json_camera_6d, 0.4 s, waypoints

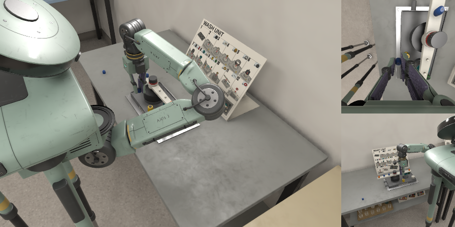R -128 -102 1071, 0 72 69, 87 -35 36, 14. Base. Camera 824, 0 -72 -69
{"arm": {"position": [-0.128, -0.102, 1.071], "rotation": [-0.500, -0.601, 0.624, 0.866, -0.346, 0.361], "gripper": 0.014}, "base": [0.000, 0.000, 0.000]}

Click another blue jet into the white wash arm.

{"arm": {"position": [-0.053, -0.134, 1.088], "rotation": [-0.500, -0.599, 0.626, 0.866, -0.351, 0.355], "gripper": 0.009}, "base": [0.000, 0.000, 0.000]}
